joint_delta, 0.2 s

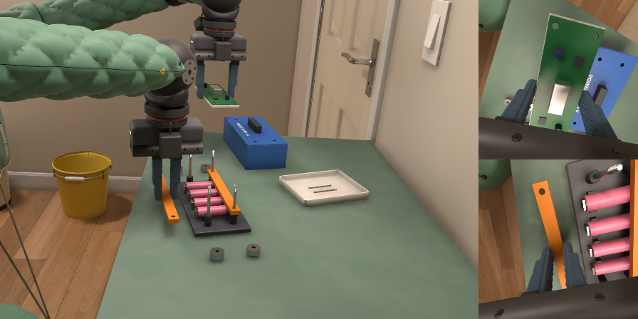R joints -38 114 43 130 106 -80 -47, 569 -351 39, 0 1 -100, 98 20 0, 15. L joints 109 25 -91 107 -72 92 4, 661 -51 133, -1 0 -100, 98 21 -1, 57. Torso joints 455. Camera 598 -1126 416, 11 92 -38, 99 -9 7

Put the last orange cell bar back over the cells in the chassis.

R519502511491524479493495 L499500500501499499500497 T502
